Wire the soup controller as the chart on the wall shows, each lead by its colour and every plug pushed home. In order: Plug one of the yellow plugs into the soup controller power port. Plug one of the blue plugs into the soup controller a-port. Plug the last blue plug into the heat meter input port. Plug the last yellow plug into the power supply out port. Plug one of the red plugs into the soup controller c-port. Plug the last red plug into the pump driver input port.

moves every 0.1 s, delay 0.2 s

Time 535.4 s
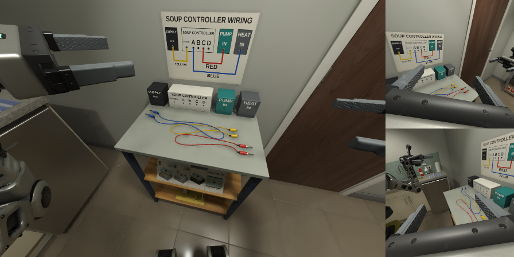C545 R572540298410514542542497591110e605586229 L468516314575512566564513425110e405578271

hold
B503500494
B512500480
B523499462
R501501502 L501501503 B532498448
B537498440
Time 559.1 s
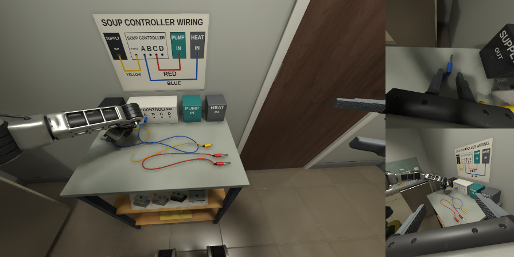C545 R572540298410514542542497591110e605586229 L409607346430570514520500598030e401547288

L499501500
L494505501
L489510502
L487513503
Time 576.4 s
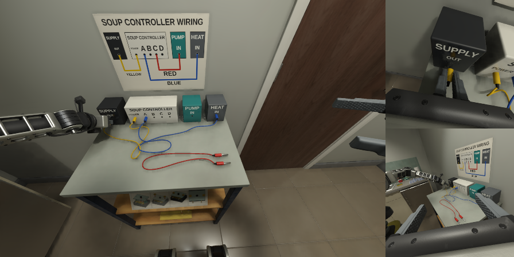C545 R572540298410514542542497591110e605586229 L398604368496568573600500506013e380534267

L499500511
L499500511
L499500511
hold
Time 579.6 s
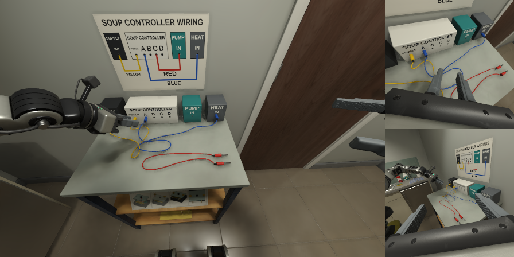C545 R572540298410514542542497591110e605586229 L451574334542568560582501443031e374523253

L552505486499516500500e518491534
L552508487500516500500e523496537
L552510488500515500500e526498538
L551514491500515500500e529501538
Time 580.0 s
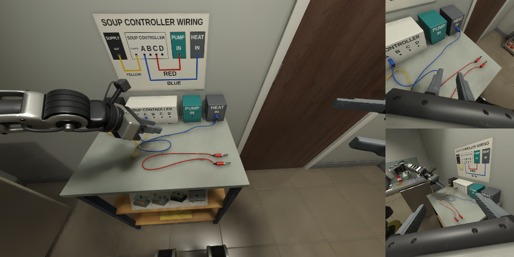C545 R572540298410514542542497591110e605586229 L473575327554569548566501425031e381519266

L549518495500515500500e532504537
L546523498500516499500e536507535
L544527501500516499500
L540531504500515500500
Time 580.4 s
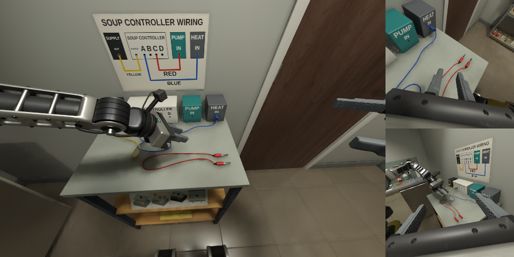C545 R572540298411514542542497590110e605586229 L495582324563569535548501412031e393519282

L536533507500515500500e542509526
L529534508500515500500e533519519
L523533507500514500500e522533512
L517529504500513500500
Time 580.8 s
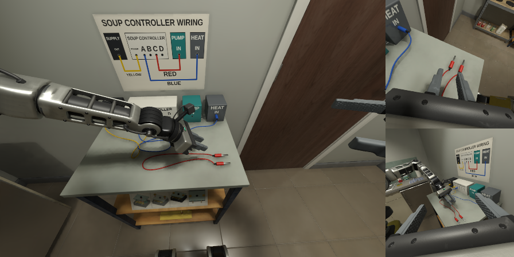C545 R572540298411514542542497590110e605586229 L512595326570569519526500403031e410523296

L512524501500512500500
L507514500500508500500
L502505500
hold
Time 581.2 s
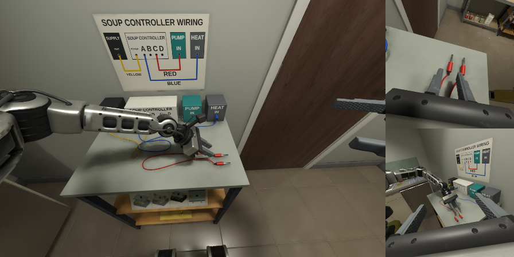C545 R572540298411514542542497591110e605586229 L519607327572569505508499400031e418539299

hold
hold
hold
L506505501
L512510501
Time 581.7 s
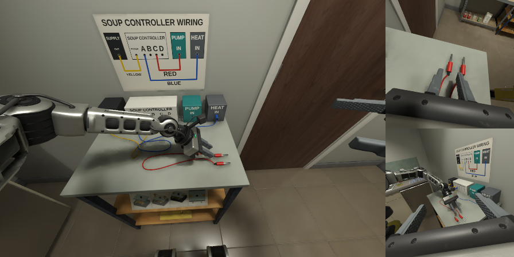C545 R572540298410514542542497591110e605586229 L519607327572569504507500400031e418541299

L514513500
L513512501501499500500
L511510501
L508507501
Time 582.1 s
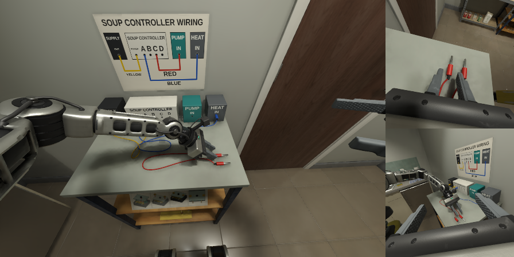C545 R572540298410514542542497591110e605586229 L523611327572569505507500400031e422543300

L504505500
L502503500
hold
hold
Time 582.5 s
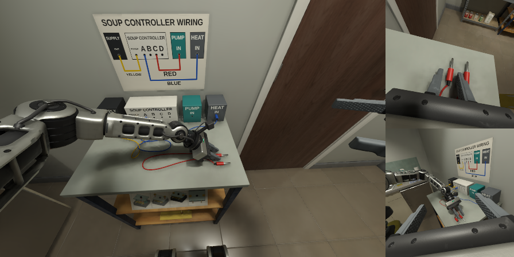C545 R572540298410514542542497591110e605586229 L527614327572569506508500400031e426545300

L500500500500500500470
hold
hold
hold
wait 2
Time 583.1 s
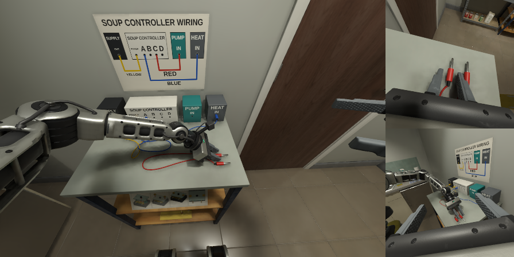C545 R572540298410514542542497591110e605586229 L527614327572569506508500400029e427546300

L500498500
L499492500
L497485501500499500500
L494478504499493500500
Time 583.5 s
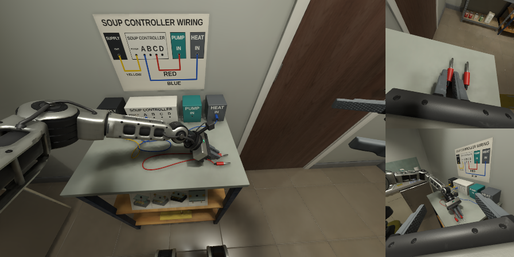C545 R572540298410514542542497591110e605586229 L527614327572569506508500400013e427545300

L491474507499486499500
L489475507499485499500e500452502
L490479505499488499500e495468498
L494487503499492499500e495487498
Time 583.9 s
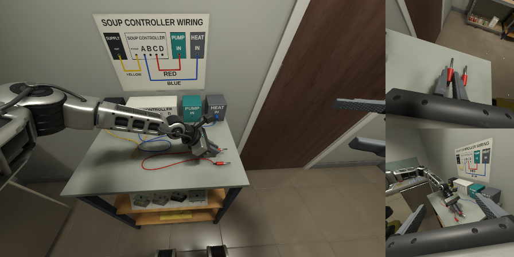C545 R572540298410514542542497591110e605586229 L524606329571569513518500402013e425533302

Le497496499
hold
hold
hold
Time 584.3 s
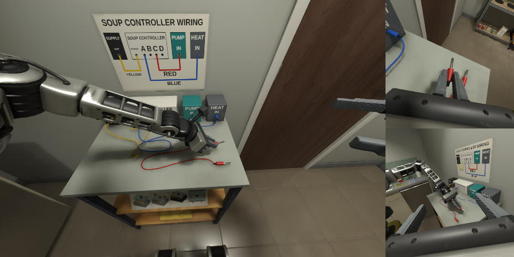C545 R572540298410514542542497591110e605586229 L522599330570568521530499405013e424525301

L490500505499495500500
L480501511499488499500
L472501515499484499500
L469500517499482499500
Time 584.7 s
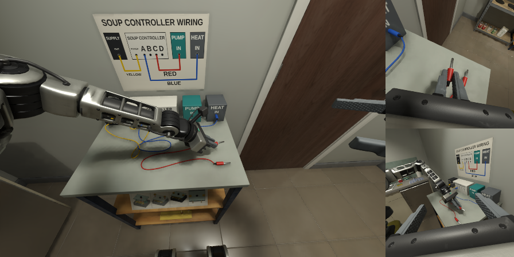C545 R572540298410514542542497591110e605586229 L520600331569569522532498405013e422526301

L468500517499481499500
L467501517499481498500e475517485
L467501517499481498500
L468500516499481499500
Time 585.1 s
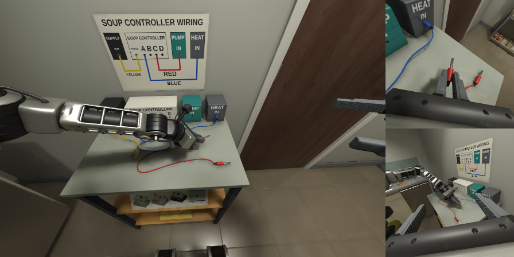C545 R572540298410514542542497591110e605586229 L507600338562568538555496417013e409537295

L468500515499481499500
L467501516499481499500
L467501516499482499500e489506490
L467501516499482499500e491503492
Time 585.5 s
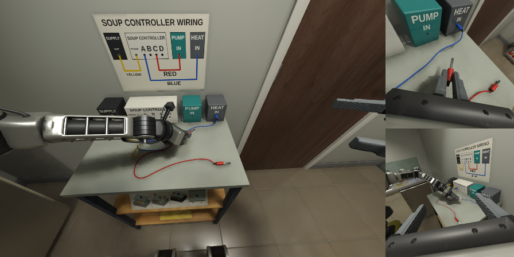C545 R572540298410514542542497591110e605586229 L493600345551567553576493436013e401543289

L466501515499481499500e492505492
L466501515499481499500e494506493
L467500515499481499500e494503494
L468501515499481499500e497504496
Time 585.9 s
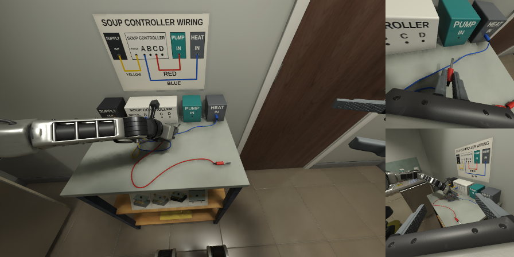C545 R572540298410514542542497591110e605586229 L479600351536568564591491459013e397545285

L472504517499481499500e501503500
L478507519499482499500e507507504
L487509519499484499500e513508509
L493509517499486499500
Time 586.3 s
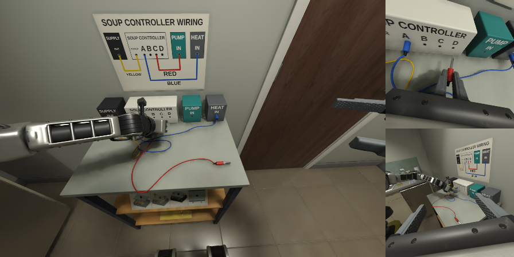C545 R572540298410514542542497591110e605586229 L465601358518568571598488487013e395547283

L497505511499491500500
hold
hold
hold
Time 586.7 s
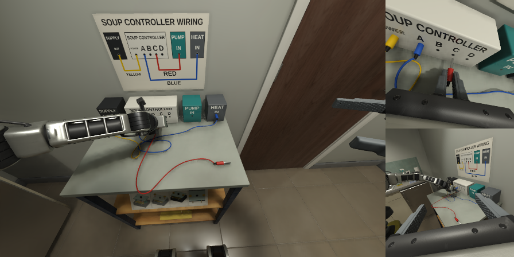C545 R572540298410514542542497591110e605586229 L461604365504570572599487507013e400549287

L500500503
L500500505
L500500507
L500500508
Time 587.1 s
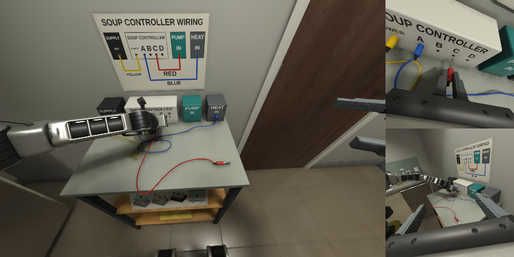C545 R572540298410514542542497591110e605586229 L461604366504570572599488507013e401549287

L500500509
L500499510501500500500
L499499513
L499499514
